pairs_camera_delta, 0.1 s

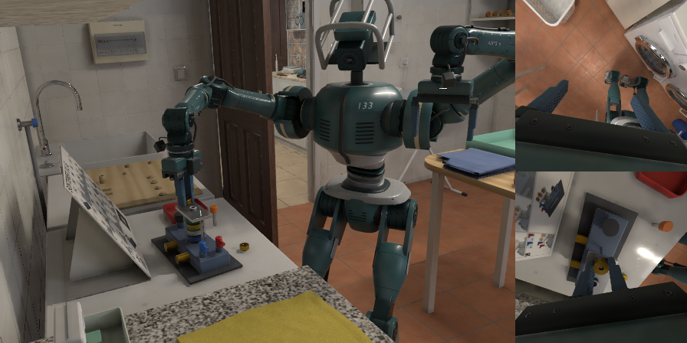R -187 72 1170, 5 95 30, 45 -29 85, 24. L 428 -89 1046, 5 95 30, -85 -12 51, 110. Base. Camera 1411, -5 -95 -30

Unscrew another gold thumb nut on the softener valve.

R: position x=+0 y=+0 z=+0 rotation rx=-1.4 ry=-28.5 rz=-9.1 grip=-9 | L: position x=+0 y=+0 z=+0 | base forward=+0 left=+0 turn_left=+0.0
